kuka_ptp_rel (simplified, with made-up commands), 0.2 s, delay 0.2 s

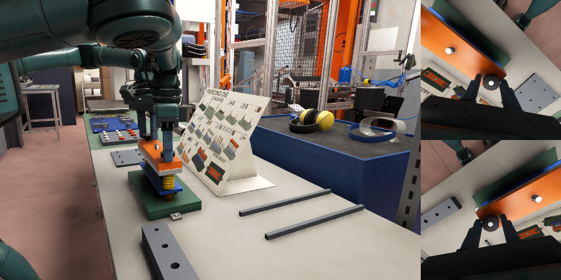R joints 106 29 -107 101 -78 79 86, 445 -97 144, 0 0 -100, 29 96 0, 40. L joints 99 30 -98 101 97 -85 -85, 448 92 147, 0 -1 -100, -43 90 -1, 40. Torso joints 420. Base. Camera 258 -681 337, 44 86 -25, 89 -45 1

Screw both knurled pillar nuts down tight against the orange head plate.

R: PTP_REL {A1 -1.19, A2 0.42, A3 1.54, A4 0.10, A5 -0.92, A6 1.03, A7 -22.98}
L: PTP_REL {A1 1.21, A2 -0.42, A3 -1.54, A4 -0.22, A5 0.89, A6 0.87, A7 23.00}
